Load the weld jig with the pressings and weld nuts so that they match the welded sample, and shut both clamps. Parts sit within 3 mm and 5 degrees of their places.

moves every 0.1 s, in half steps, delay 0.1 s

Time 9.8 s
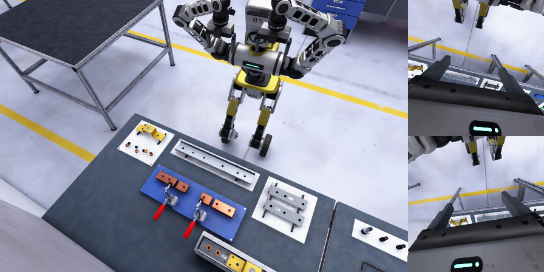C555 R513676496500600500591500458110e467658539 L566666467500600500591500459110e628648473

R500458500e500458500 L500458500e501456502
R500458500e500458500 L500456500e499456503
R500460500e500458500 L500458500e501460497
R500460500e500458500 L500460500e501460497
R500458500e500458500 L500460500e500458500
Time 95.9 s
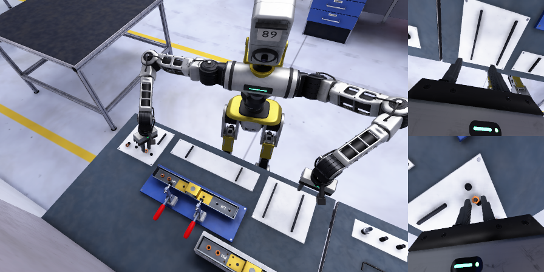C555 R414761409480596483432474432023e430681485 L593727335500600500412500548061e651656374

R499510498
R499510498
R500512500
R500510500
R497506499
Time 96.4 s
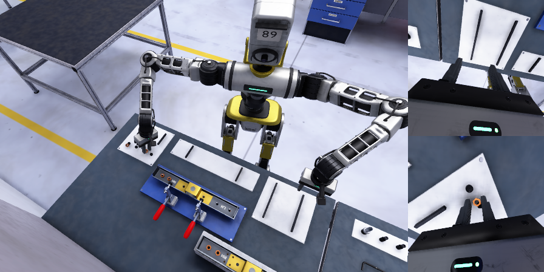C555 R414764409480597484432475431023e430681484 L593727335500600500412500548061e651656374

hold
R499502498
hold
R500500500
hold
R500500500500500500494
R500500500
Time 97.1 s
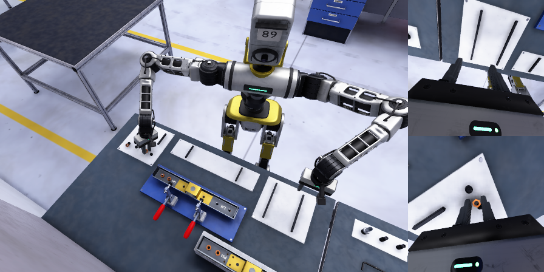C555 R414765409480597484432475431023e429681483 L593727335500600500412500548061e651656374

hold
R500500500500500500494
hold
R500500500500500500494
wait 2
R500492500
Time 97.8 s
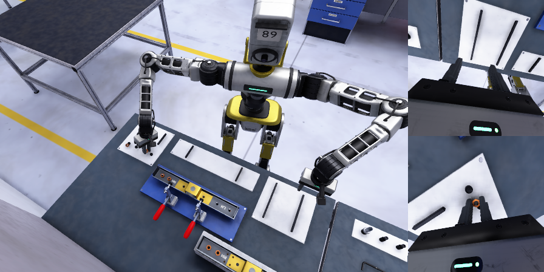C555 R414765409480597484432475431016e429681483 L593727335500600500412500548061e651656374

R500482500
R502466499
R507450496
R517434488499500498500
R531428479499502496500
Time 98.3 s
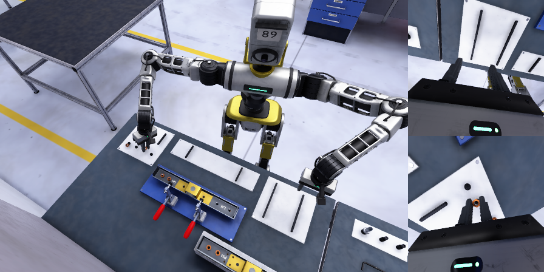C555 R415756408480597484432475431016e430681486 L593727335500600500412500548061e651656374

R551446469498504494500
R570472456498504492500
R579490451497502491500
R581496450496504489500
R581496450494504489500
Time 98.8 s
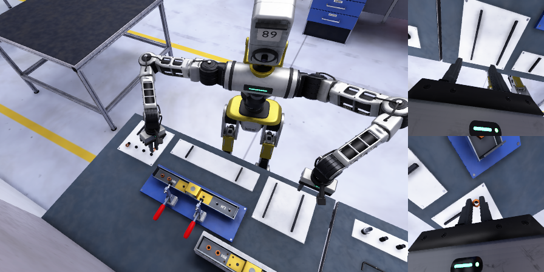C555 R431746398486597482429478434016e428680480 L593727335501600500412500548061e651656374

R580494448494504489500
R580494448496504489500
R580496448496504489500e491492427
R580498448494502489500e497488425 Le501496502
R580496448494502489500
